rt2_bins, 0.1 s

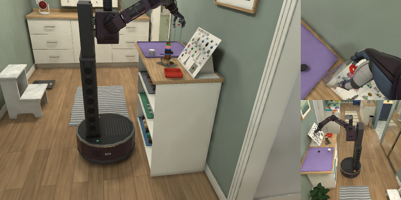R 597 36 1124, -1 0 -100, 100 6 -1, 52, tips 13 7 105, 20 72 106, 5 72 105, -9 36 47, -18 35 43. Base. Camera -31 -1793 1463, 20 86 -46, 98 -21 5

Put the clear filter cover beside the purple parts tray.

0 138 139 113 128 128 133 137 128 128 128 128 128 128 128 128 128 128 128 128 128 128 128 128 128 128
